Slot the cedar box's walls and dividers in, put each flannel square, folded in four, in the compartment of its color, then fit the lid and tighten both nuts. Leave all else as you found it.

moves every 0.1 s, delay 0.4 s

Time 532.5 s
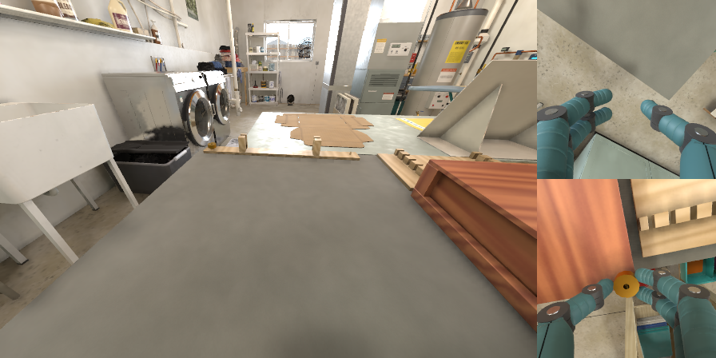C532 R668533321499600500526500596023t500477646i512516647m488517647e630434272 L423534282500600500542499409031t500525646i512477646m488476647e386452221 E470532

Rt500506498m500495499
Rt500506498i500496499m500494498
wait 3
R500500500500507500500t500507498
R500500500500519500500
R500500499500527500500
R500500499499530500500
R500500500499531500500
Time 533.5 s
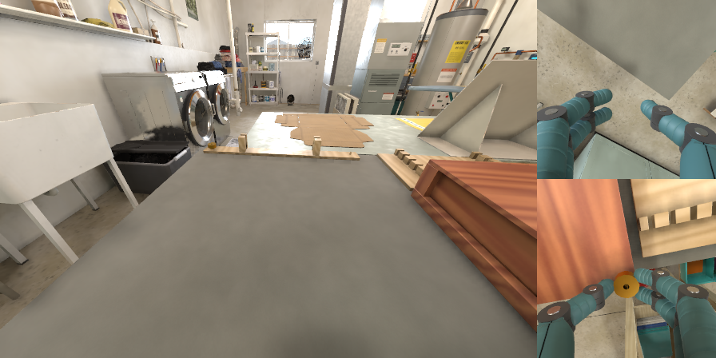C532 R668533321499600500530500595021t500478645i512516647m488517647e630434272 L423534282500600500542499409031t500525646i512477646m488476647e386452221 E470532

R500500500500531500500i500495498m500493498
R500500499500530500500
R500500500500530500500
R500500500500530500500i500496499
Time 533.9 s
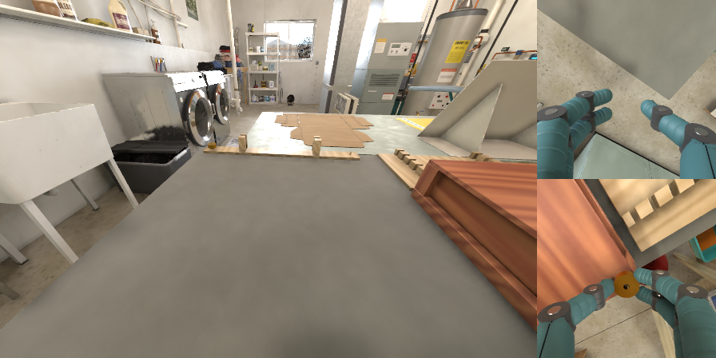C532 R668533321499600500568501573021t500479645i512516647m488517647e630433273 L423534282500600500542499409031t500525646i512477646m488476647e386452221 E470532

R500500499500530500500t500506498i500497499m500494498
R499500500500531500500
R500500500500531500500
R500500500500524500500
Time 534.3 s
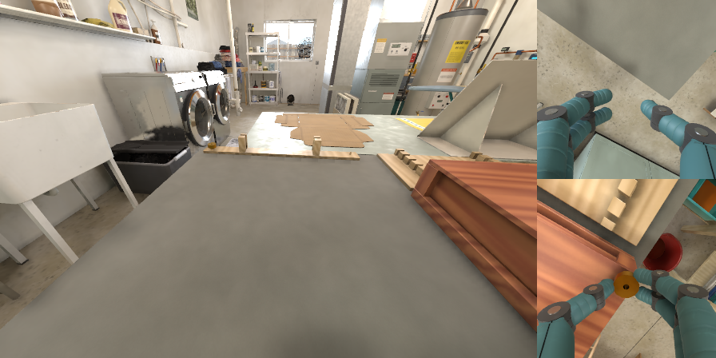C532 R668533321499600501594501535020t500479645i512516646m488517647e629433274 L423534282500600500542499409031t500525646i512477646m488476647e386452221 E470532

hold
hold
R500500500500500500500
hold
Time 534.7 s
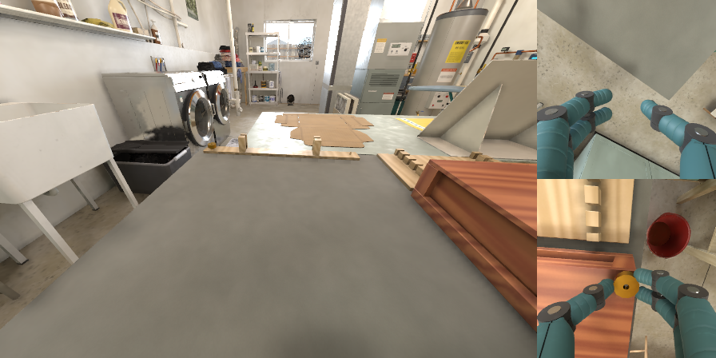C532 R667533321499600501600501493021t500479645i512516646m488517647e628432275 L423534282500600500542499409031t500525646i512477646m488476647e386452221 E470532

hold
Rt500503499i500498499m500497499
Rt500499500i500499500m500499500
Rt500499500i500502500m500501500
Rt500497500i500503500m500503500
Rt500496500i500504500m500504500
Ri500504500m500504500
Rt500500499i500505500m500504500
Rt500501500
hold
